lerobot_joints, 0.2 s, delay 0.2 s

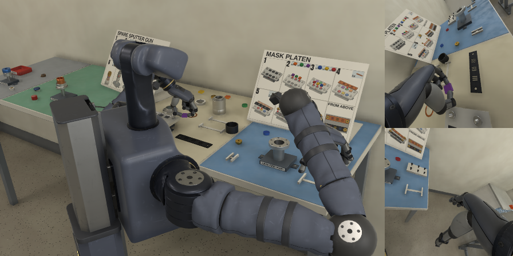R joints 86 53 -51 128 74 -107 65, 449 -204 196, 0 0 -100, 100 0 0, 96, tips 15 -12 123, 21 106 124, 4 106 125, -13 107 122, -28 104 102. L joints -21 60 52 110 91 -93 -31, 365 491 61, 0 0 -100, -84 55 0, 9, tips 18 -30 107, 18 -63 108, 6 -45 63, -10 -42 56, -22 -42 51. Torso joints 554. Base. Camera -210 -916 785, 35 82 -45, 91 -42 -5
{"right_j1.pos": 86.4, "right_j2.pos": 53.1, "right_j3.pos": -50.9, "right_j4.pos": 128.1, "right_j5.pos": 74.1, "right_j6.pos": -107.5, "right_j7.pos": 64.5, "right_grip.pos": 100, "right_thumb_x.pos": 15.0, "right_thumb_y.pos": -11.9, "right_thumb_z.pos": 123.1, "right_index_x.pos": 21.1, "right_index_y.pos": 105.6, "right_index_z.pos": 124.2, "right_middle_x.pos": 4.0, "right_middle_y.pos": 106.2, "right_middle_z.pos": 125.3, "right_ring_x.pos": -12.5, "right_ring_y.pos": 106.7, "right_ring_z.pos": 121.6, "right_little_x.pos": -28.2, "right_little_y.pos": 104.3, "right_little_z.pos": 102.2, "left_j1.pos": -20.6, "left_j2.pos": 59.8, "left_j3.pos": 52.4, "left_j4.pos": 110.2, "left_j5.pos": 91.2, "left_j6.pos": -93.3, "left_j7.pos": -30.9, "left_grip.pos": 9, "left_thumb_x.pos": 17.7, "left_thumb_y.pos": -29.9, "left_thumb_z.pos": 106.5, "left_index_x.pos": 17.7, "left_index_y.pos": -62.5, "left_index_z.pos": 108.4, "left_middle_x.pos": 6.3, "left_middle_y.pos": -44.7, "left_middle_z.pos": 63.1, "left_ring_x.pos": -10.4, "left_ring_y.pos": -42.1, "left_ring_z.pos": 55.9, "left_little_x.pos": -21.9, "left_little_y.pos": -41.6, "left_little_z.pos": 51.4, "t1.pos": 554.1, "forward.pos": 0.0, "left.pos": 0.0, "turn_left.pos": 0.0}

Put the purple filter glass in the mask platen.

{"right_j1.pos": 86.4, "right_j2.pos": 53.0, "right_j3.pos": -51.0, "right_j4.pos": 128.2, "right_j5.pos": 74.1, "right_j6.pos": -107.5, "right_j7.pos": 64.5, "right_grip.pos": 100, "right_thumb_x.pos": 14.9, "right_thumb_y.pos": -11.9, "right_thumb_z.pos": 123.1, "right_index_x.pos": 21.1, "right_index_y.pos": 105.6, "right_index_z.pos": 124.3, "right_middle_x.pos": 3.9, "right_middle_y.pos": 106.2, "right_middle_z.pos": 125.3, "right_ring_x.pos": -12.6, "right_ring_y.pos": 106.7, "right_ring_z.pos": 121.6, "right_little_x.pos": -28.2, "right_little_y.pos": 104.3, "right_little_z.pos": 102.2, "left_j1.pos": -24.4, "left_j2.pos": 54.4, "left_j3.pos": 67.5, "left_j4.pos": 113.6, "left_j5.pos": 76.1, "left_j6.pos": -98.1, "left_j7.pos": -10.8, "left_grip.pos": 0, "left_thumb_x.pos": 17.5, "left_thumb_y.pos": -34.4, "left_thumb_z.pos": 104.0, "left_index_x.pos": 18.9, "left_index_y.pos": -54.5, "left_index_z.pos": 104.8, "left_middle_x.pos": 6.3, "left_middle_y.pos": -44.7, "left_middle_z.pos": 63.0, "left_ring_x.pos": -10.6, "left_ring_y.pos": -42.4, "left_ring_z.pos": 55.6, "left_little_x.pos": -21.2, "left_little_y.pos": -40.7, "left_little_z.pos": 52.2, "t1.pos": 554.1, "forward.pos": 0.0, "left.pos": 0.0, "turn_left.pos": 0.0}
